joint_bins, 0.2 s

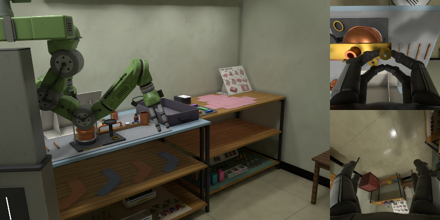R joints 87 -35 80 91 114 156 22, 105 -570 1068, 3 -34 -94, 100 8 0, 126, tips 18 -74 147, 18 74 147, -18 74 147, -18 -74 147. L joints -24 22 60 28 124 142 91, 568 -20 1017, 0 0 -100, -54 84 0, 20, tips 19 18 146, 18 -18 146, -18 -6 142, -18 6 142. Torso joints 757. Base. Camera -1118 -595 1454, 96 1 -26, 0 -100 -4

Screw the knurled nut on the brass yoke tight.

128 128 128 128 128 128 128 255 128 128 128 128 128 128 128 128 128 128 128 128 126 133 132 113 137 116 55 12 128 132 129 128 123 130 128 123 130 128 133 130 128 128 128 128
